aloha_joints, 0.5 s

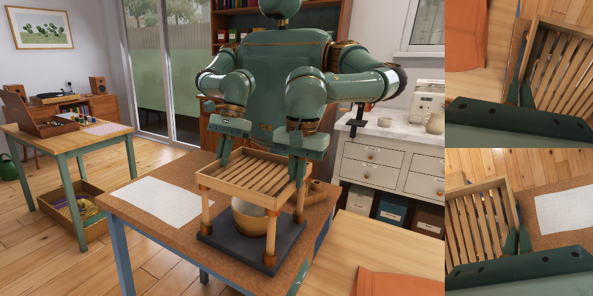R joints 77 -11 -71 54 77 -104 92, 574 87 1042, 38 0 -93, 1 -100 0, 6. L joints 82 38 -77 67 116 -113 66, 572 297 1042, 0 0 -100, 1 -100 0, 6. Torso joints 413. Base. Camera 1102 479 1334, -75 -55 -36, -59 81 -1
[1.431, 0.655, -1.336, 1.177, 2.020, -1.964, 1.154, 0.05, 1.337, -0.200, -1.245, 0.944, 1.336, -1.813, 1.614, 0.05, 0.413, 0.000, 0.000, 0.000]

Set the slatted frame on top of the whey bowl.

[1.428, 0.655, -1.337, 1.180, 2.017, -1.960, 1.156, 0.31, 1.337, -0.201, -1.244, 0.940, 1.336, -1.811, 1.609, 0.32, 0.414, 0.000, 0.000, 0.000]
